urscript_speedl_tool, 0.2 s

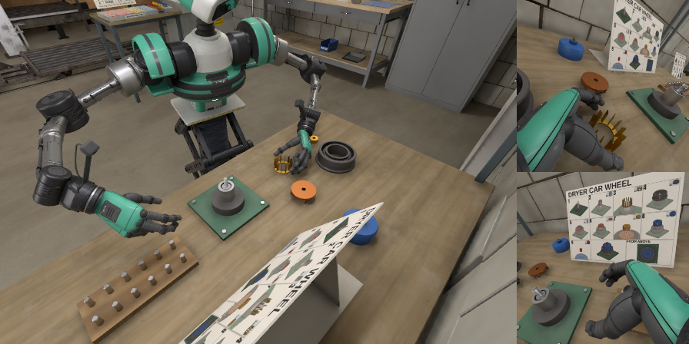R -221 481 385, 53 67 52, 70 0 -72, 68, tips 15 5 124, 24 88 125, 6 88 125, -10 40 66, -21 39 60. L 94 584 688, -75 50 -43, -49 0 87, 90, tips 15 6 124, 24 -99 125, 6 -100 125, -10 -40 66, -21 -39 59. Base. Camera 1471, 0 68 74, 100 0 0

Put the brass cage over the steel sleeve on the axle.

speedl(in_tool([0.000, 0.000, 0.000, 0.00, 0.00, 0.00]), a=5) # right
rq_move(74) # right
set_thumb([0.000, 0.000, 0.000]) # right
set_index([0.000, 0.000, 0.000]) # right
set_middle([0.000, 0.000, 0.000]) # right
set_ring([0.000, 0.000, 0.000]) # right
set_little([0.000, 0.000, 0.000]) # right
speedl(in_tool([-0.009, 0.000, 0.004, 0.00, 0.00, 0.00]), a=5) # left
rq_move(14) # left
set_thumb([0.000, 0.000, 0.000]) # left
set_index([0.000, 0.000, 0.000]) # left
set_middle([0.000, 0.000, 0.000]) # left
set_ring([0.000, 0.000, 0.000]) # left
set_little([0.000, 0.000, 0.000]) # left
set_base([0.000, 0.000, 0.00])
